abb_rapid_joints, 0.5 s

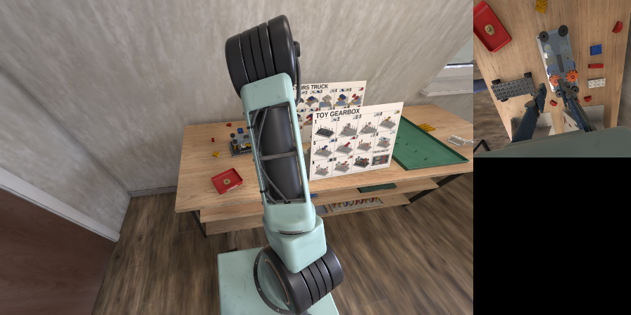R joints -18 35 -37 82 22 70 61, 576 -63 151, 0 0 -100, 99 12 0, 31. Torso joints 230. Base. Head -8 48. Camera -2 124 605, 66 -9 -74, -14 -99 0
MoveAbsJ [-17.6,35.3,-37.0,82.2,22.0,69.7,61.2], vmax, fine, tool0;
g_MoveTo 31.0;
Set_torso [229.8];
Set_base [0.0,0.0,0.0];
Set_head [-7.9,47.9];

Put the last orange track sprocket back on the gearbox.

MoveAbsJ [-18.0,34.2,-36.9,82.9,21.3,70.0,60.2], vmax, fine, tool0;
g_MoveTo 71.0;
Set_head [-7.8,47.8];
